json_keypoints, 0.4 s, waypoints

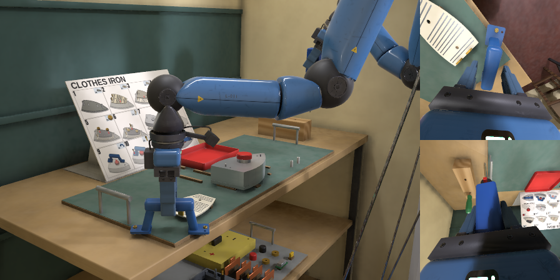R 463 -280 289, 50 8 -86, -17 99 0, 46. L 399 520 70, 0 0 -100, -61 79 0, 54. Base. Camera -165 1154 427, 57 -78 -26, -81 -59 1
{"right": {"points": [403.4, -289.7, 392.8, 468.5, -312.1, 289.1, 457.2, -247.0, 289.1]}, "left": {"points": [399.1, 520.5, 189.7, 376.0, 549.6, 69.8, 421.2, 490.9, 69.7]}, "base": [0.0, 0.0, 0.000]}

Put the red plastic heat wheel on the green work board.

{"right": {"points": [403.0, -289.6, 393.8, 467.3, -307.1, 290.1, 457.7, -251.8, 290.0]}, "left": {"points": [398.9, 517.2, 213.4, 374.9, 548.7, 93.4, 422.1, 485.3, 93.4]}, "base": [-0.1, 0.0, 0.000]}
